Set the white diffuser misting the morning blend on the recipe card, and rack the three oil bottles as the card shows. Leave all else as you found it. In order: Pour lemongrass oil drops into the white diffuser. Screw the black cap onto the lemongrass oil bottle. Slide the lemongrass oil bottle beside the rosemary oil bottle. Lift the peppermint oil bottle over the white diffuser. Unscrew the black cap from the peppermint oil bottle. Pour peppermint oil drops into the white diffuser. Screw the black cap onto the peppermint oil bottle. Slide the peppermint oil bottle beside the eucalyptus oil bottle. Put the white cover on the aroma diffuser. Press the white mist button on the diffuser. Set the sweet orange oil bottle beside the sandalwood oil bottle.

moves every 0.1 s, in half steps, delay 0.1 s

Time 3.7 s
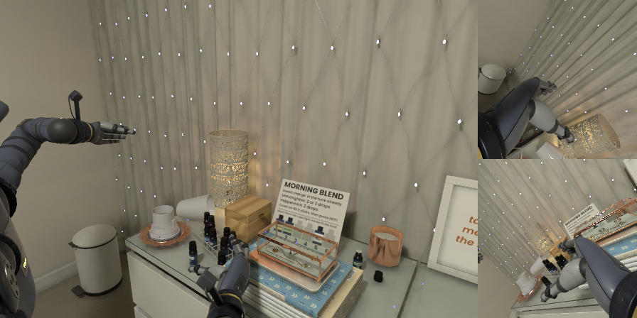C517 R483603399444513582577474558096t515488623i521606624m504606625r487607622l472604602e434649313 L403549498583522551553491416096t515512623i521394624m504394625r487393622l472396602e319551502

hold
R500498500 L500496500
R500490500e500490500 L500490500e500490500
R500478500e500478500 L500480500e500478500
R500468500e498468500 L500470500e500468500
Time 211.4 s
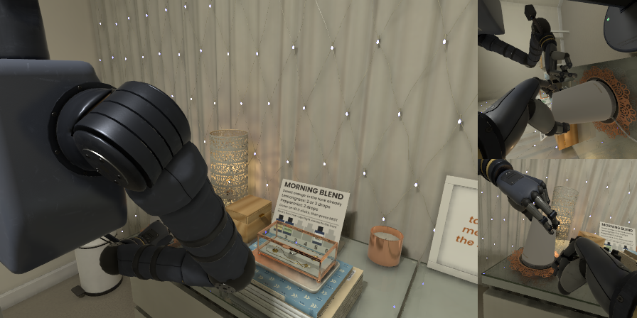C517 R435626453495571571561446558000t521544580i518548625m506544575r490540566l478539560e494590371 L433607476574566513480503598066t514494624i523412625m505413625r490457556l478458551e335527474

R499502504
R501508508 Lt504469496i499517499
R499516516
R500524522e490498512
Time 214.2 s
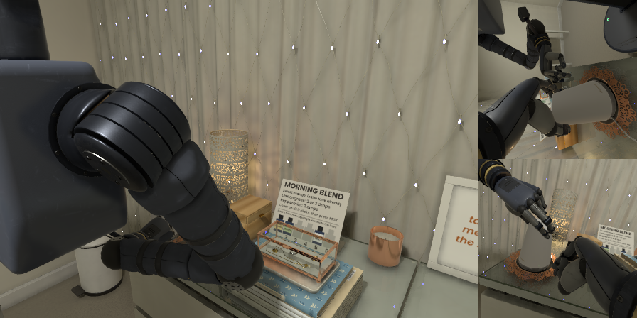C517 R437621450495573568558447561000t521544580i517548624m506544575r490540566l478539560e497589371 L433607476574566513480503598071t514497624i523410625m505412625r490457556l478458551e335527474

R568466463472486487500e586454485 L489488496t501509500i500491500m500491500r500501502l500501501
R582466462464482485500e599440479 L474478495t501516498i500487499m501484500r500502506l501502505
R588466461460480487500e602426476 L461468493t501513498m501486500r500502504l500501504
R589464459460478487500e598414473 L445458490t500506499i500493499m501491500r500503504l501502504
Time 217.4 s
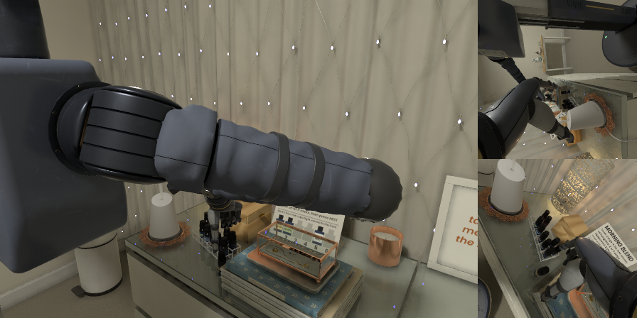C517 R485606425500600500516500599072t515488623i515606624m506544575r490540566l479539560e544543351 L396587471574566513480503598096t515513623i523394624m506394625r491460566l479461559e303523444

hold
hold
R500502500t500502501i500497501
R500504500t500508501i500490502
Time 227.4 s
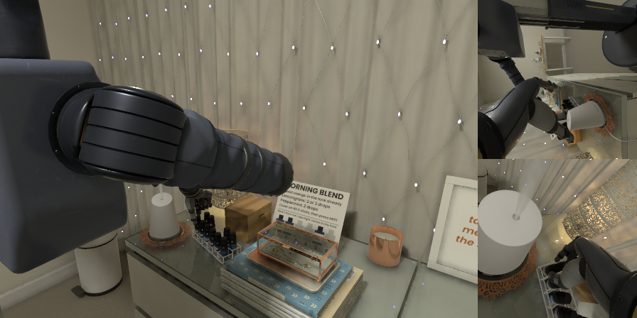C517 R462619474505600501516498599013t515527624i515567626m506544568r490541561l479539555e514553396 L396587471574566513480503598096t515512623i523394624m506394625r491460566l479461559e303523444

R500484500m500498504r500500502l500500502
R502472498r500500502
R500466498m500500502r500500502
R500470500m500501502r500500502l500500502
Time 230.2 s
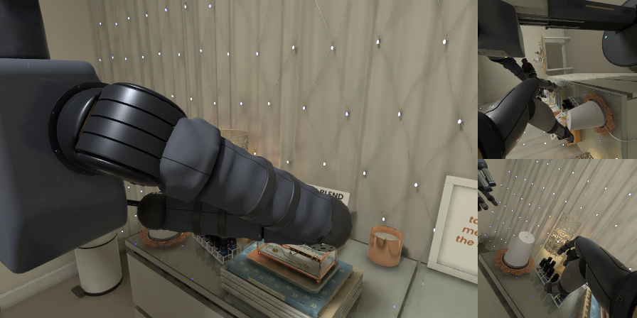C517 R455591429493583556518446582047t515505624i515589625m507544574r490540566l479539559e533562362 L396587471574566513480503598096t515512623i523394624m506394625r491460566l479461559e303523444

hold
hold
hold
hold
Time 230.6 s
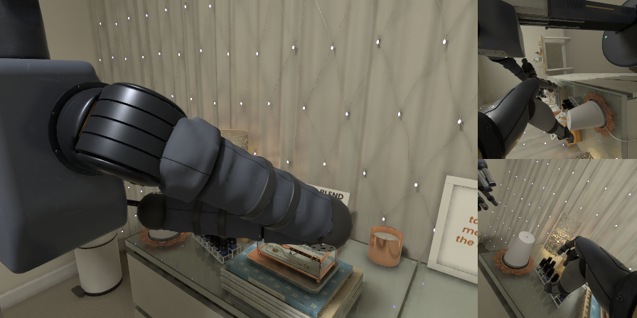C517 R455591429493583556518446582047t515505624i515589625m507544574r490540566l479539559e533562362 L396587471574566513480503598096t515512623i523394624m506394625r491460566l479461559e303523444

done
